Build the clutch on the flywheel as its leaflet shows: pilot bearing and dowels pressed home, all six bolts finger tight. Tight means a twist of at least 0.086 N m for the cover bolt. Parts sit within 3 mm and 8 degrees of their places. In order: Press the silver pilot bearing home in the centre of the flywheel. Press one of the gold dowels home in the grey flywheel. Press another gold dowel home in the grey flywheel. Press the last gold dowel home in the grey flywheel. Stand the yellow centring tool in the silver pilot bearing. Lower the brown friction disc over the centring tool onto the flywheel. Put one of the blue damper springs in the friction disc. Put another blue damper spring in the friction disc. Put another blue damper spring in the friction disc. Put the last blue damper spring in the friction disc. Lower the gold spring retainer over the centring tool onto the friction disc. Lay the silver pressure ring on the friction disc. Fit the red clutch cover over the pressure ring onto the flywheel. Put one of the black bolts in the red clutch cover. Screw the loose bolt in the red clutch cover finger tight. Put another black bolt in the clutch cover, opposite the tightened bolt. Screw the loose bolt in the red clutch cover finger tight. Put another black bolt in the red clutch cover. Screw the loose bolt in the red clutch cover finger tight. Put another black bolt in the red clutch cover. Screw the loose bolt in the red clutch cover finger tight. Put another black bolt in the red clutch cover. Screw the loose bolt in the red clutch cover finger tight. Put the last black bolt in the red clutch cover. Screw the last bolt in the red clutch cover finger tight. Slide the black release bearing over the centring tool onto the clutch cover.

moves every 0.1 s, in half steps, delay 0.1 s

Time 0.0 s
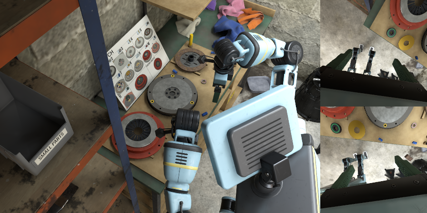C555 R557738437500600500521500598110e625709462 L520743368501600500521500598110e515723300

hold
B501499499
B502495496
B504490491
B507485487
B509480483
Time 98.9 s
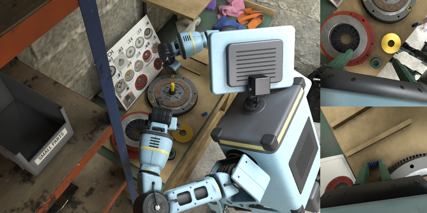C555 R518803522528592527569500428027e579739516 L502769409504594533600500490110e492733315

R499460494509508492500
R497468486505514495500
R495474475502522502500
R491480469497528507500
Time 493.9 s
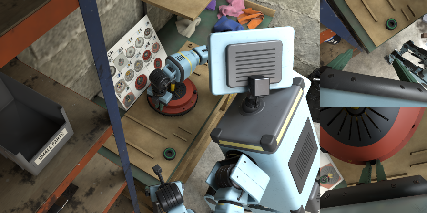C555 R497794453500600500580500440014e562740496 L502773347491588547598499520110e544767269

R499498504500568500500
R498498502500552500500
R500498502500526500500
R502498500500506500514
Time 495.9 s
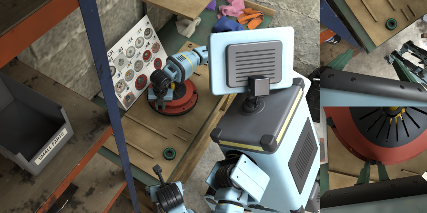C555 R498794452500600500600500497021e562742496 L502773347491588547598499520110e544767269

hold
hold
hold
R500500500500506500500
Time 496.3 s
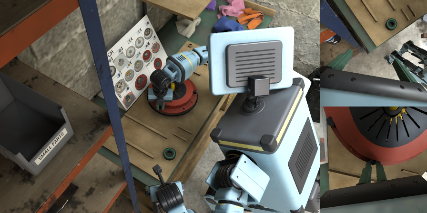C555 R498794452500600500600500497014e562742496 L502773347491588547598499520110e544767269

R498500500500530500500
R496498501500556500500e499488494
R496498501500568500500
R496500501500572500500
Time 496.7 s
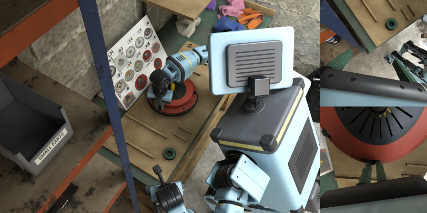C555 R498794453500600500595500470014e562741496 L502773347491588547598499520110e544767269

R496498503500572500500
R498498502500572500500
R498500502500570500500
R500500502500564500500
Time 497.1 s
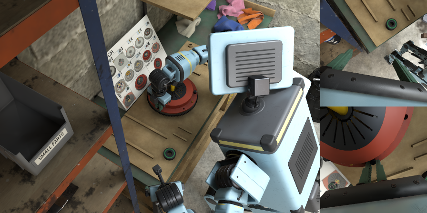C555 R497795453500600500567500426014e562739495 L502773347491588547598499520110e545767269

R500500502500540500500
hold
hold
R502500500500500500515
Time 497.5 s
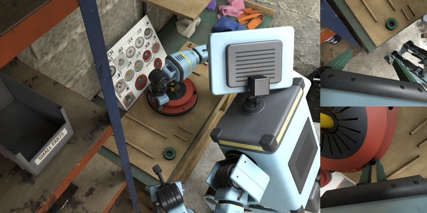C555 R497795454500600500547500412014e562739495 L502773347491588547598499520110e545767269

R502500500500500500507
hold
hold
hold
hold
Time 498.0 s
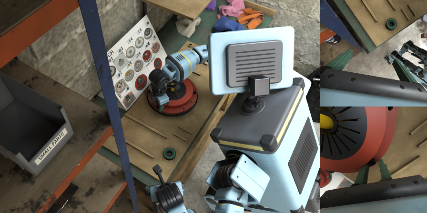C555 R497795454500600500547500412028e562739495 L502773347491588547598499520110e545767269

hold
hold
R500500500500494500500
R502500498500470500500
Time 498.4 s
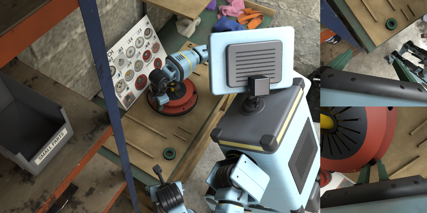C555 R497795454500600500547500412021e562739495 L502773347491588547598499520110e545767269

R504500497500444500500
R504500497500432500500
R504500497500430500500
R504500497500428500500e500498500
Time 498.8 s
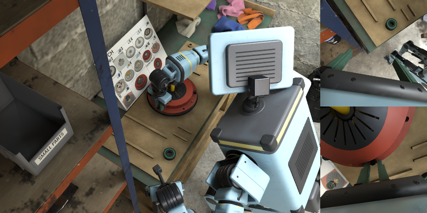C555 R498794453500600500582500443021e562740496 L502773347491588547598499520110e545767269

R504500497500428500500
R504500499500430500500
R504500499500438500500
R502500500500460500500
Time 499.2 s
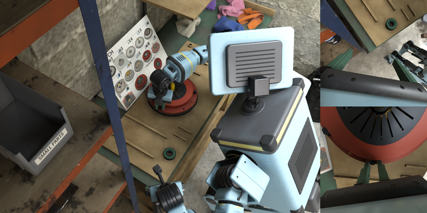C555 R498794452500600500599500485021e562740496 L502773347491588547598499520110e544767269

hold
hold
hold
R500500500500500498479
hold
